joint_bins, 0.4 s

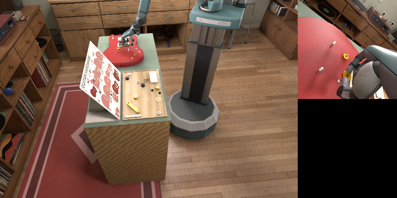R joints 74 60 104 -21 0, 224 -535 926, 0 0 -100, 27 -96 0, 7, tips 18 31 106, 18 62 108, 7 44 64. Torso joints 844. Base. Camera 1381 177 1728, -63 -30 -72, -41 91 -2

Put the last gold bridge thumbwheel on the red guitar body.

128 131 127 127 128 7 128 128 128 128 128 128 128 128 128 128 128 128 128
